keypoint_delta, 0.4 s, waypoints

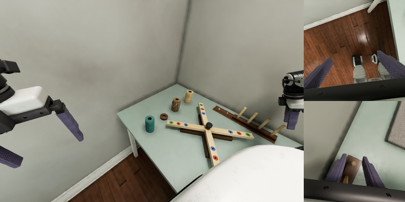R 732 435 342, 36 90 -26, -57 -1 -82, 45. L -277 274 134, 0 100 0, 87 0 50, 128. Base. Head -30 39. Camera 570, 0 63 78, 100 0 0

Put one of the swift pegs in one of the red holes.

R500550497500500500500500500 L500500500 B500500500
